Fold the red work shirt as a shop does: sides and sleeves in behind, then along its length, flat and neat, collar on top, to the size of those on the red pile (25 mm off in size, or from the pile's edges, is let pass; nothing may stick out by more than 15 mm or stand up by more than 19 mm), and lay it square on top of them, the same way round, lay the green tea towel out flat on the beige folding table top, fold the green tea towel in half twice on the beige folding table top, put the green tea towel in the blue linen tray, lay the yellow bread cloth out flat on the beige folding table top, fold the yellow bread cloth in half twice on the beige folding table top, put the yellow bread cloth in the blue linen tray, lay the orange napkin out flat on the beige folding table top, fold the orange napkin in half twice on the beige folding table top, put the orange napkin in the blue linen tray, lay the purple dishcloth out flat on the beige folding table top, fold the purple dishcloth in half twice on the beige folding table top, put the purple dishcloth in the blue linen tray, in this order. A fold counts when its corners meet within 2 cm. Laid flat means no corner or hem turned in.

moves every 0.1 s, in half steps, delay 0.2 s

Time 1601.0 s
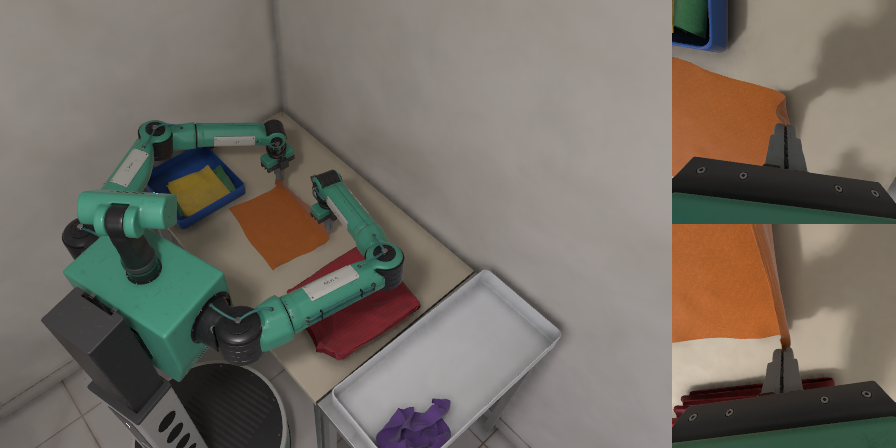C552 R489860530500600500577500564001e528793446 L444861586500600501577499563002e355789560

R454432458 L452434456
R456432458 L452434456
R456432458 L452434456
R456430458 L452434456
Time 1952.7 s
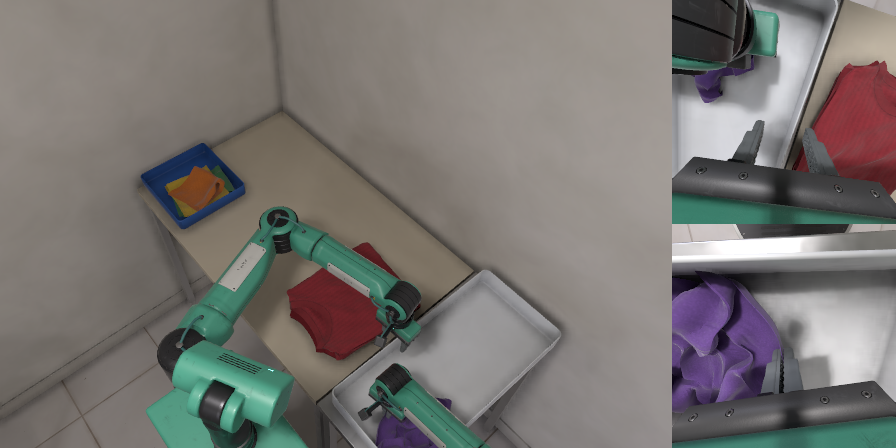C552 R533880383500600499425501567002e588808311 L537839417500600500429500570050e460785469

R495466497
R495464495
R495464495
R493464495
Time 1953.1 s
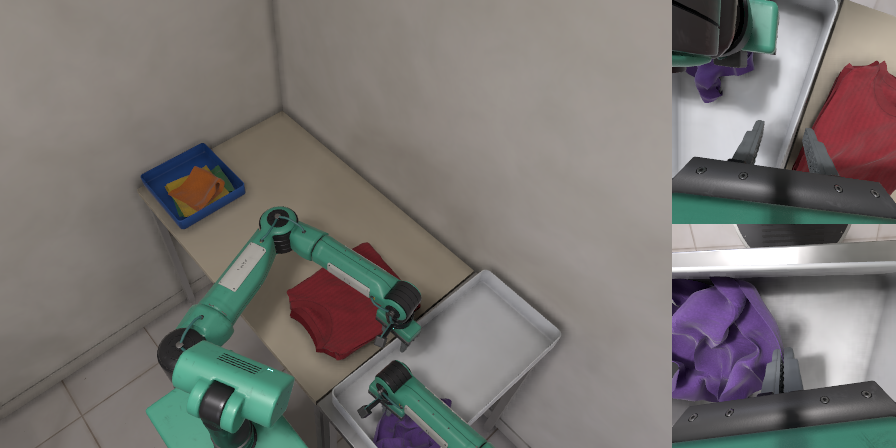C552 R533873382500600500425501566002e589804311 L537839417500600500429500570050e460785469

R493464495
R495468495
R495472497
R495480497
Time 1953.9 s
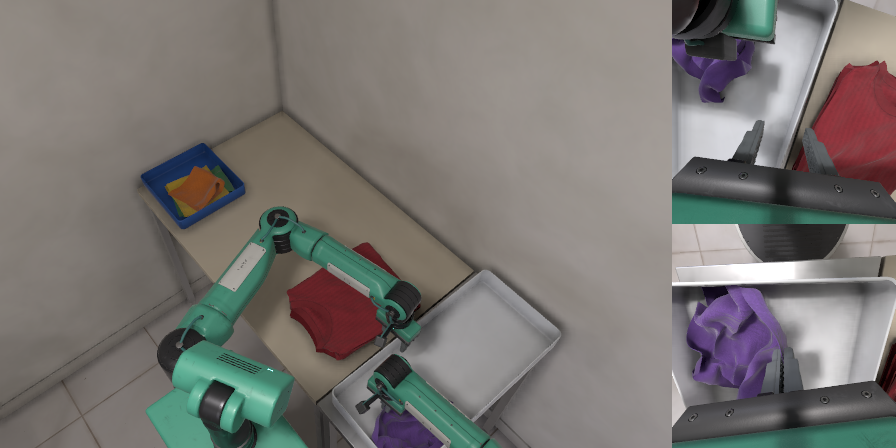C552 R531863381500600500425501566002e590799311 L537839417500600500429500570050e460785469

R500496498 L496498503500502498500
R501490496500502500500 L491496511498506498500
R503482494 L485494524497510496500
R507476491500504500500 L481492535495516495500
R509468491500504500500 L477492539493520493500
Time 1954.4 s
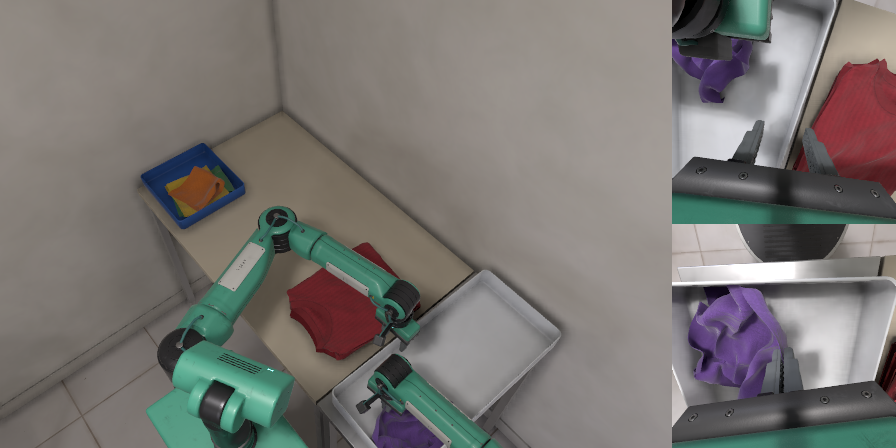C552 R532862381500600499426500567002e590798310 L536838418501600499431502572050e457785471

R509462493500506500500 L475492538493522491500
R509458495500510500500 L476490534492526489500
R512458496500516500500 L477490527492526487500
R512458498500520500500 L479490523492526485500
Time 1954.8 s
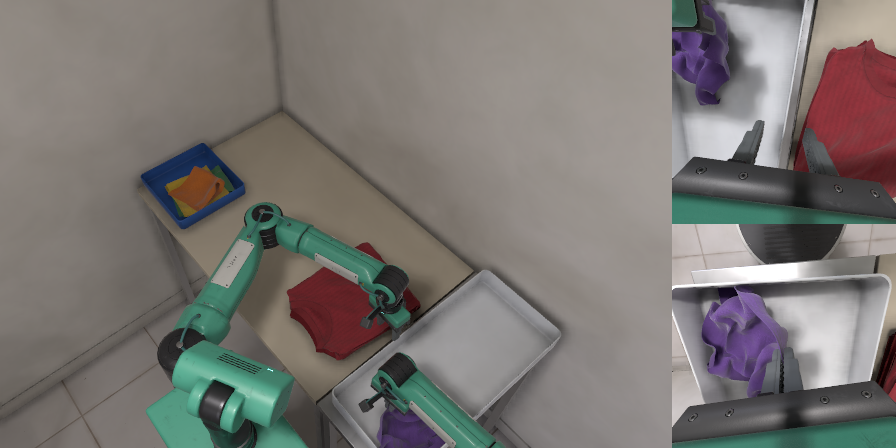C552 R534855379500600500428500570002e592794307 L531837427506600493443509581050e445787476

R510456499500520500500 L480490519492526485500
R510456501500520500500 L482490515492528485500
R510456501500520500500 L484490512492528485500
R510454501500520500500 L484490512490526485500
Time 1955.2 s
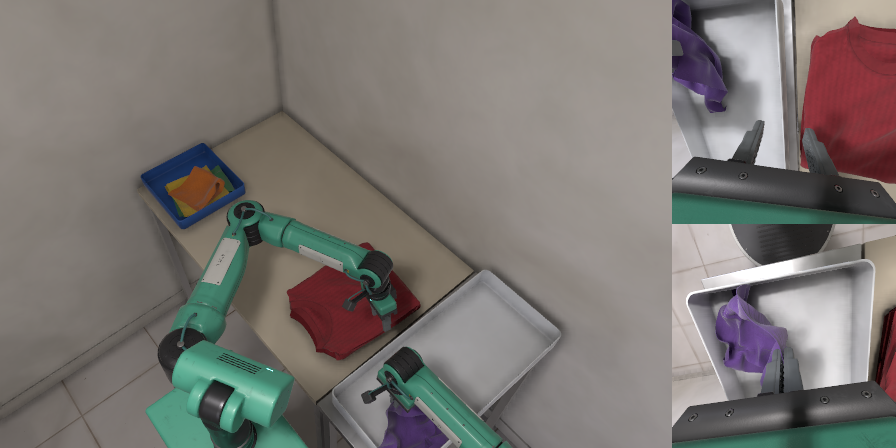C552 R536847379500600500437500578002e592791306 L528835431514598487459518589050e437789478

R510454503500520500500 L483490510490526485500
R508456503500522498500e500470500 L485490508494526483500
R508456503500522498500 L488490504495526480500
R508454503500524500500 L488490502495524480500
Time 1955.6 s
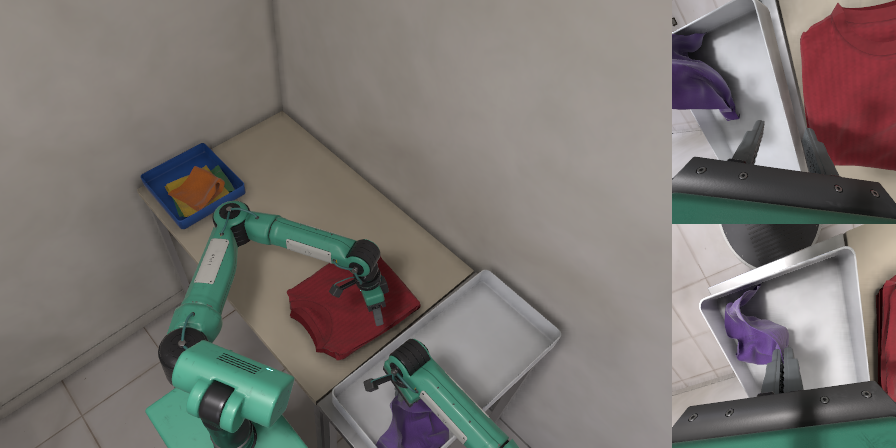C552 R539837380500600500451500587002e592784305 L524833434522595476482528594050e425792480

R509454505500526500500 L490490499495524480500
R509456507500526500500 L492490499495524478500
R509456507500526500500 L492490497495524478500
R509456505500526500500 L492488497497524478500
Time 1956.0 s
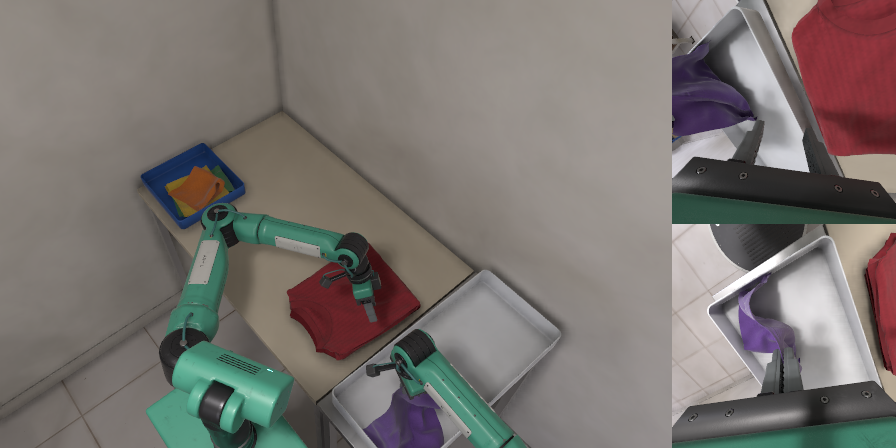C552 R541828381500600500468501595002e592779305 L522832435530590468504532594050e417796480

R509456505500524500500 L492490497497524478500
R509454505500524500500 L491490495497524478500
R509454507500526500500 L491492495495524478500
R509456507500526500500 L491490495495524478500
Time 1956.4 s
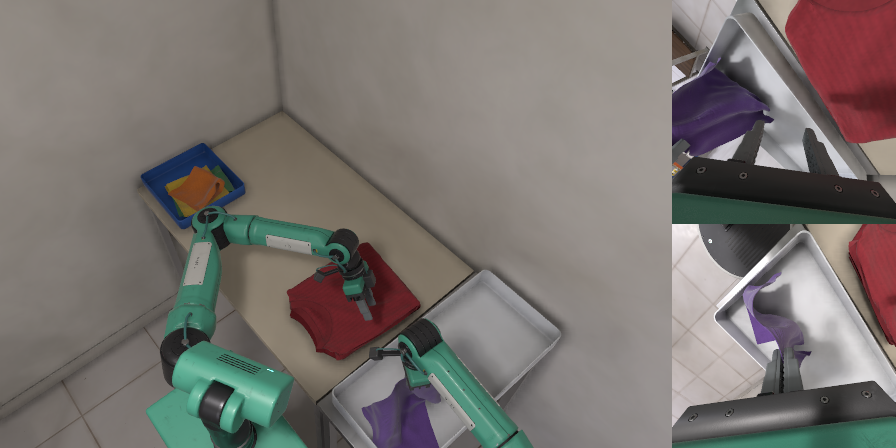C552 R543819383500600500485500599002e591774305 L521830435537584460526533591050e410799480

R509456507500526500500 L493492495497522478500
R509452505500526500500e494468503 L493492493499520476500e477508497
R511450507502528500500 L495492491498518474500
R509448507502528500500 L494492489498516474500
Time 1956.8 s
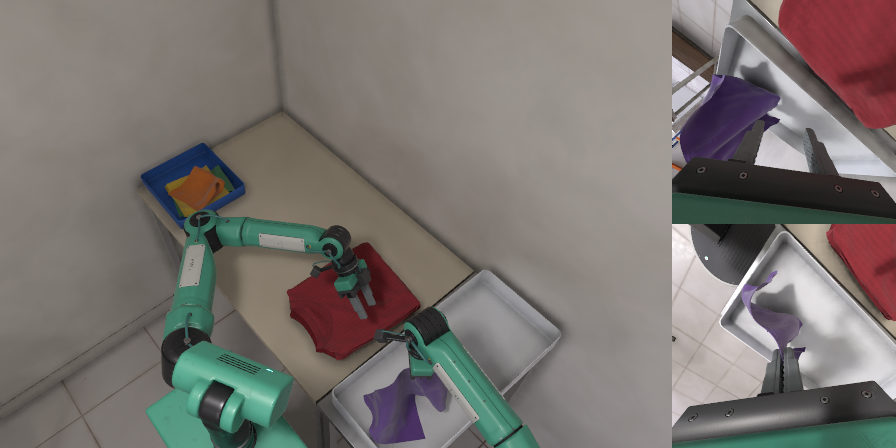C552 R545811385500600499502501600002e591770306 L519828434542577452543530585050e406801479

R509448507500528500500 L494494489498516474500
R509448507500528500500 L494494489498518472500
R511448507500528498500 L494494489498518472500
R509448507500528500500e486454500 L496494488498516472500
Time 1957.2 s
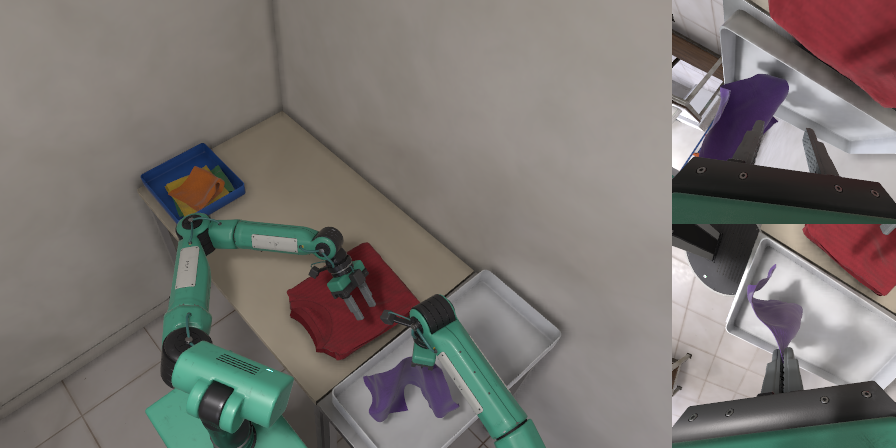C552 R547800387500600500522500598002e589764306 L518827433549568445558521578050e401803478

R509450505500528500500e481442495 L496492488500516474500
R508454503500526500500 L494494487499516476500
R508460503500520500500 L496494488499514480500
R506470503500514500500 L499496492500508486500
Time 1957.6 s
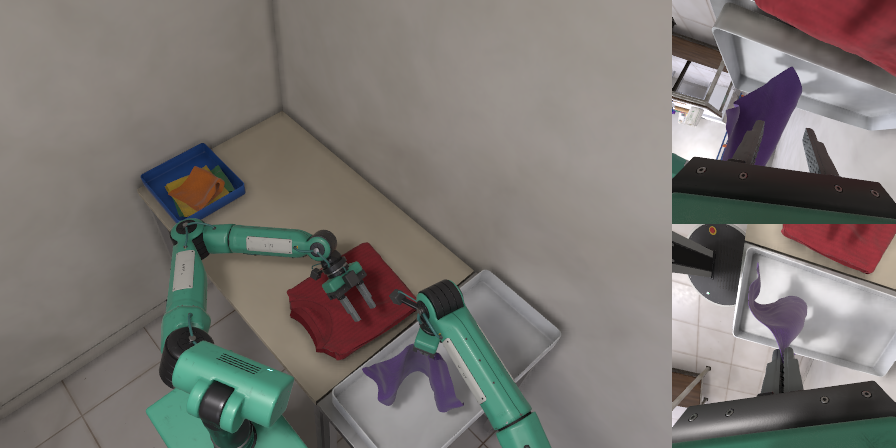C552 R549789389500600500544500590002e586752305 L517826431555556438572507569050e395809477

R504480499500510500500 L499496494499506490500
hold
R499496496
hold
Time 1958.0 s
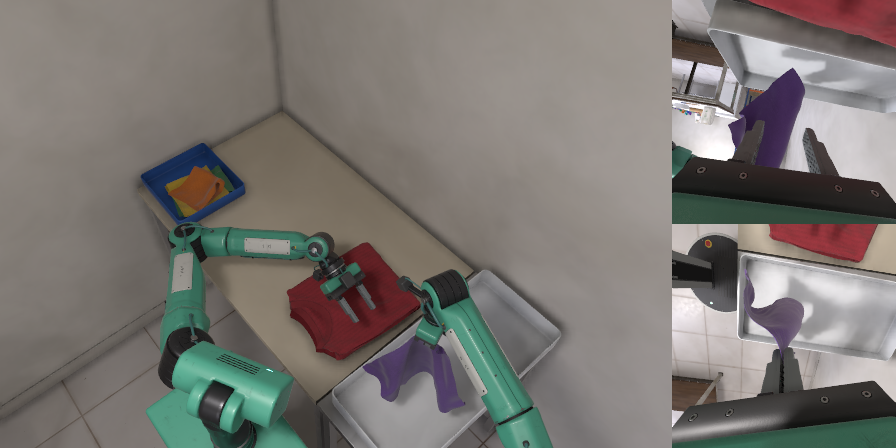C552 R550783390499600499552501585002e585750306 L517826430556550434576500565050e394810476

hold
hold
hold
R499500496 L503498494
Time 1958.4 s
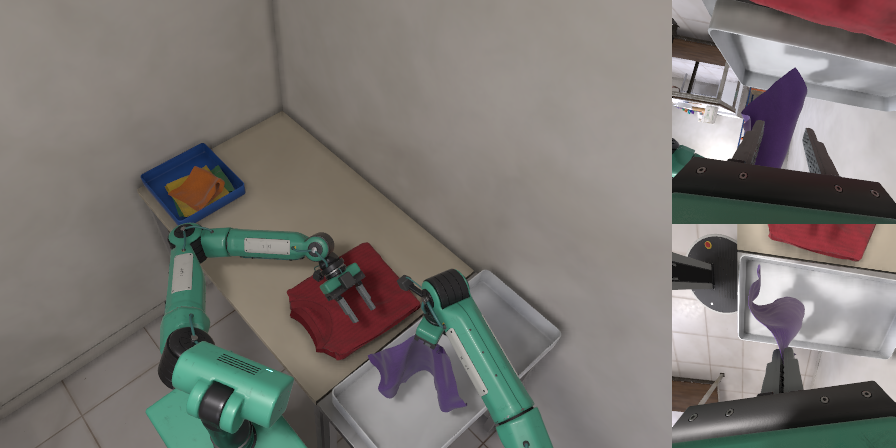C552 R550783390499600499553501585002e585750306 L517826430556550433577500564050e394811476

R499500494
hold
hold
hold
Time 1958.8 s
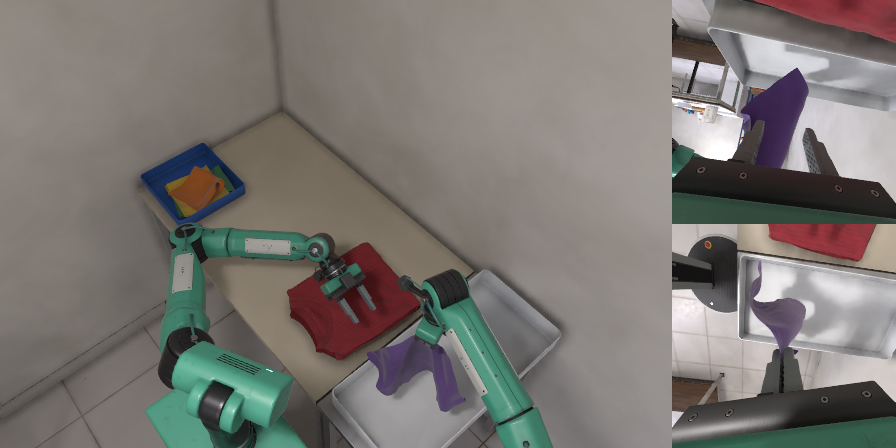C552 R550783389500600499553501585002e585750306 L517826429556550433577500564050e395811476

hold
hold
hold
hold
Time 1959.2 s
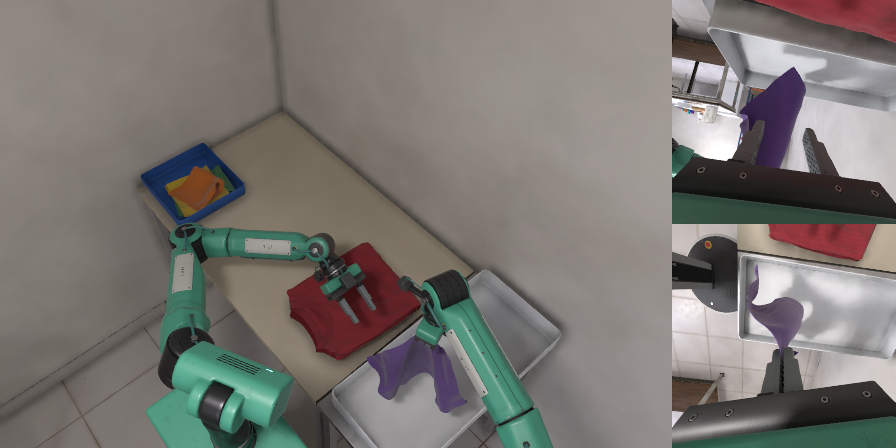C552 R550783389500600499553501585002e585750306 L517826429556550433577500564050e395811476

hold
hold
hold
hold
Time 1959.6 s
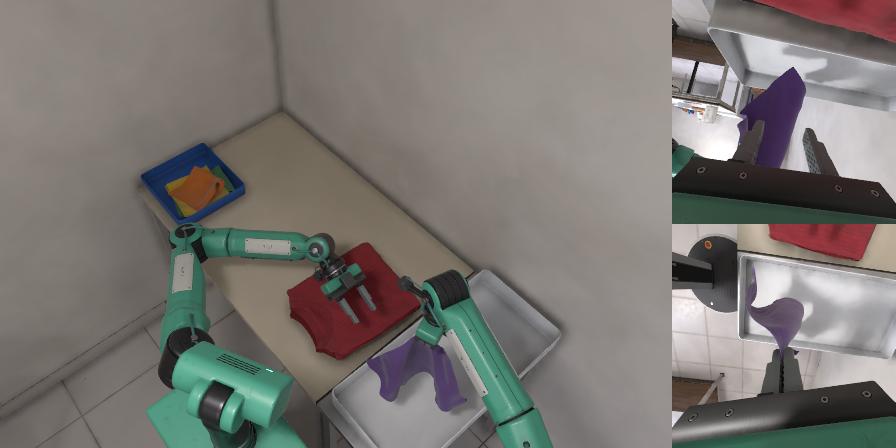C552 R550783389500600499553501585002e585750306 L517826429556550433577500564050e395811476

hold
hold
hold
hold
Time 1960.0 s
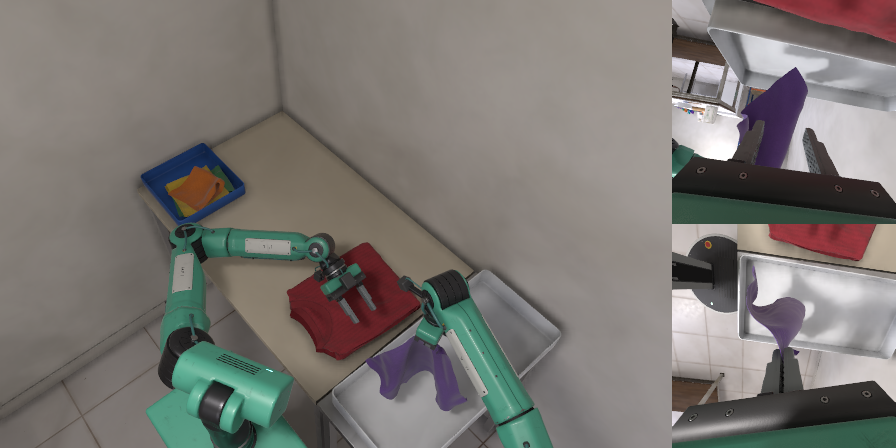C552 R550783389500600499553501585002e585750306 L517826429556550433577500564050e395811476

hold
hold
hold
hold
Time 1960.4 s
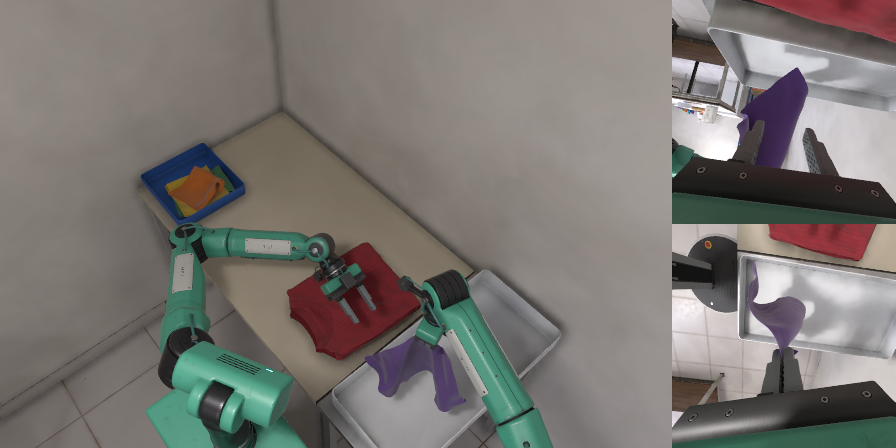C552 R550783389500600499553501585002e585750306 L517826429556550433577500564050e395811476

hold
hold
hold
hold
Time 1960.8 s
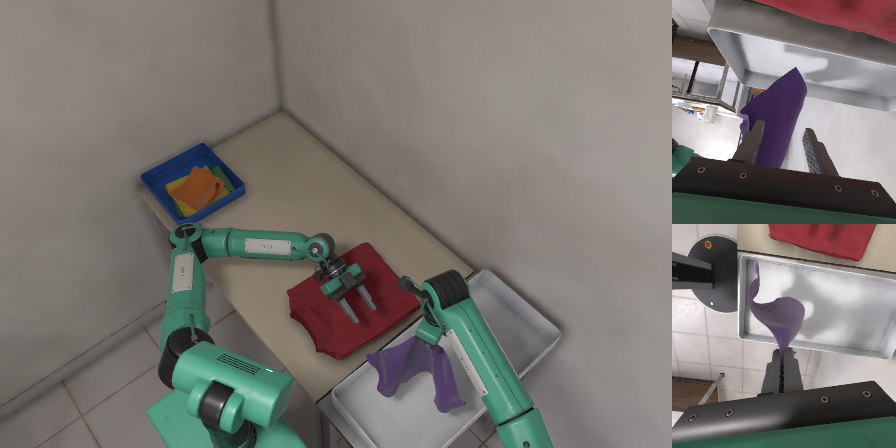C552 R550783389500600499553501585002e585750306 L517826429556550433577500564050e395811476

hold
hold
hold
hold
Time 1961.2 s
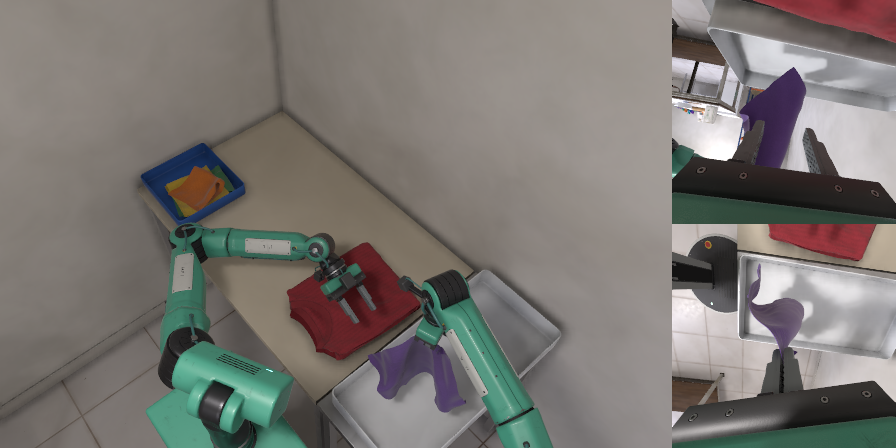C552 R550783389500600499553501585002e585750306 L517826429556550433577500564050e395811476

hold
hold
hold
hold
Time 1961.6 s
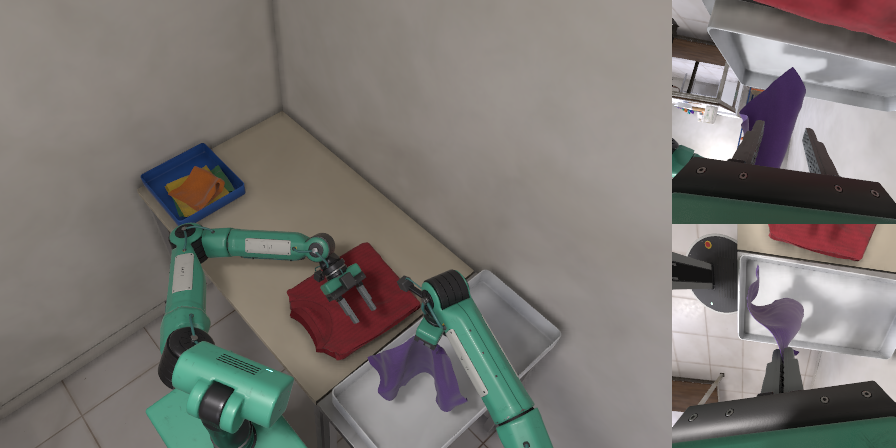C552 R550783389500600499553501585002e585750306 L517826429556550433577500564050e395811476

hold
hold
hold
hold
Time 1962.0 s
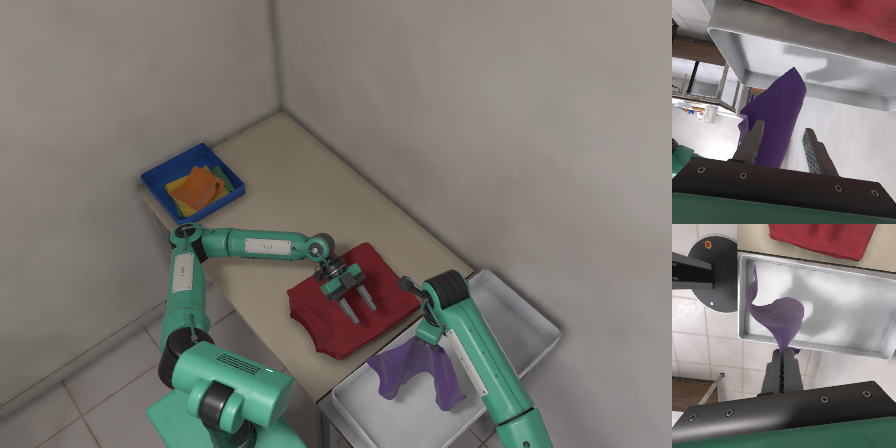C552 R550783389500600499553501585002e585750306 L517826429556550433577500564050e395811476

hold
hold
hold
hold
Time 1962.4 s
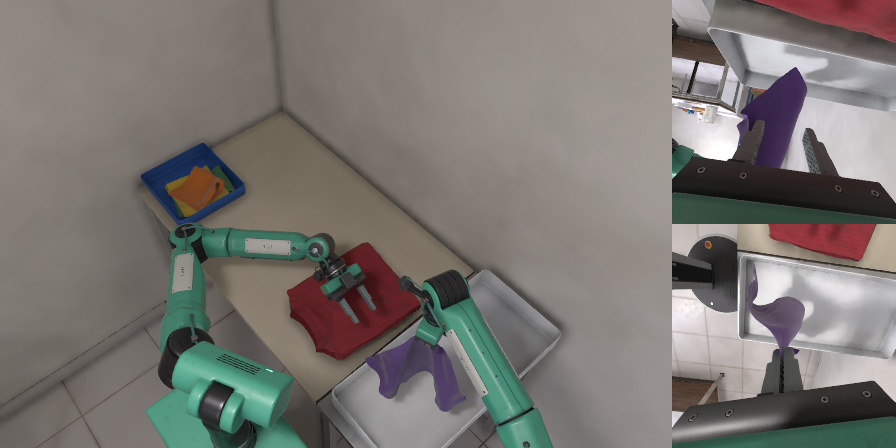C552 R550783389500600499553501585002e585750306 L517826429556550433577500564050e395811476

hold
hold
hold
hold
